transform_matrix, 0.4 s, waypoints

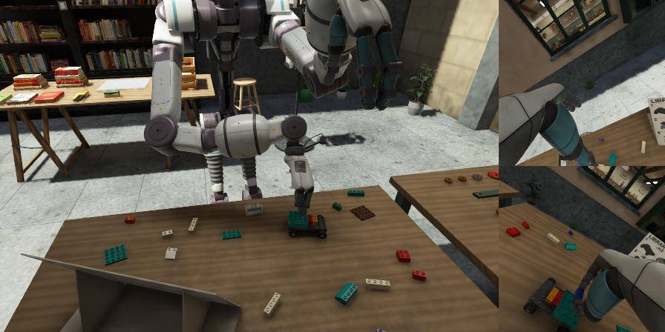R 627 97 112, -1 0 -100, 96 -26 -1, 13, tips 22 35 153, 23 80 154, 9 56 78. L 859 44 574, 0 0 -100, -100 0 0, 119, tips 21 14 152, 30 -130 154, 6 -130 154. Base. Camera 1313 -267 723, -83 23 -52, 27 96 -1
right matrix: 0.262 0.965 -0.007 0.627 0.965 -0.262 0.004 0.097 0.002 -0.008 -1.000 0.112; gripper: 0.013; thumb: 0.022 0.035 0.153; index: 0.023 0.080 0.154; middle: 0.009 0.056 0.078
left matrix: -0.001 -1.000 -0.003 0.859 -1.000 0.001 -0.001 0.044 0.001 0.003 -1.000 0.574; gripper: 0.119; thumb: 0.021 0.014 0.152; index: 0.030 -0.130 0.154; middle: 0.006 -0.130 0.154
base: 0.000 0.000 0.000

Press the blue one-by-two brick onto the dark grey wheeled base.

right matrix: 0.335 0.942 0.001 0.639 0.942 -0.335 0.002 0.162 0.002 0.001 -1.000 0.099; gripper: 0.000; thumb: 0.025 0.061 0.145; index: 0.027 0.056 0.146; middle: 0.009 0.055 0.079
left matrix: -0.001 -1.000 -0.003 0.859 -1.000 0.001 -0.002 0.044 0.002 0.003 -1.000 0.574
